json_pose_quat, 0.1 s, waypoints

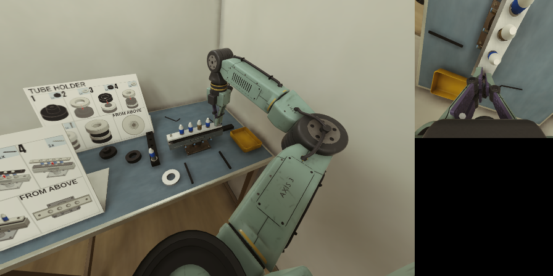R 722 -210 122, 0 0 -100, 86 51 0, 4. Base. Head -16 43. Camera 236 -23 494, 70 -20 -68, -28 -96 0
{"arm": {"position": [0.722, -0.210, 0.122], "rotation": [0.000, -0.493, -0.870, 0.001], "gripper": 0.004}, "base": [0.000, 0.000, 0.000], "head": [-0.281, 0.749]}

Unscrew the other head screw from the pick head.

{"arm": {"position": [0.722, -0.209, 0.122], "rotation": [0.000, -0.349, -0.937, 0.001], "gripper": 0.000}, "base": [-0.001, 0.000, 0.000], "head": [-0.270, 0.740]}
